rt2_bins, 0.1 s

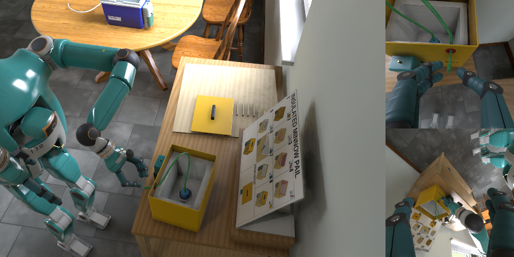R 404 -206 1223, 11 29 -95, -94 35 0, 126, tips 0 -75 146, 12 74 147, -12 74 147. L 531 14 992, 62 7 -78, 12 -99 0, 23, tips 0 21 146, 12 -20 147, -12 -19 146. Base. Camera 928 -424 1942, -26 58 -77, 91 42 0

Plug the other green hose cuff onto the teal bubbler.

0 128 128 128 128 128 128 0 128 128 128 128 128 128 128 128 128 131 129 124 128 126 128 210 128 128 128 128 128 128 128 128 128 128 128 128
